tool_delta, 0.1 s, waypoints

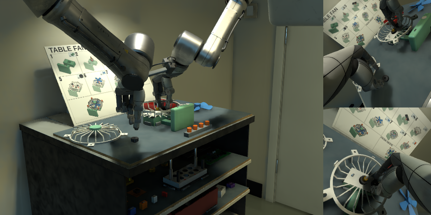R 1 282 1144, 0 100 1, -62 0 79, 11, tips 15 30 134, 18 67 135, 7 47 71, -11 45 62. L -84 278 925, 0 100 0, 38 0 -92, 19, tips 14 -26 134, 16 -75 135, 7 -46 80, -11 -44 71. Camera 346, 0 25 97, 100 2 0

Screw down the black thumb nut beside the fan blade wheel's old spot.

R500499502500502414501t500500500i499502500m500500502r500499504 L500500501500500500499t500501500i501500500m500500500r500500500
